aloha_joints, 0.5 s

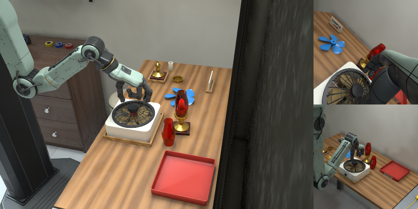R joints -18 0 126 4 -89 -5, 503 171 149, 0 0 -100, 91 41 0, 70, tips 19 11 149, 31 101 150, 8 101 150, -14 48 80. Torso joints 680. Base. Camera 1110 -682 897, -41 69 -60, 88 48 -4
[-0.310, -0.002, 2.204, 0.070, -1.557, -0.089, 0.61, 0.019, 0.011, 0.149, 0.031, 0.101, 0.150, 0.008, 0.101, 0.150, -0.014, 0.048, 0.080, 0.680, 0.000, 0.000, 0.000]

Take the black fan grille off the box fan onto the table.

[-0.313, -0.024, 2.198, 0.065, -1.529, -0.091, 0.58, 0.019, 0.014, 0.149, 0.031, 0.099, 0.150, 0.008, 0.099, 0.150, -0.014, 0.048, 0.080, 0.680, 0.000, 0.000, 0.000]
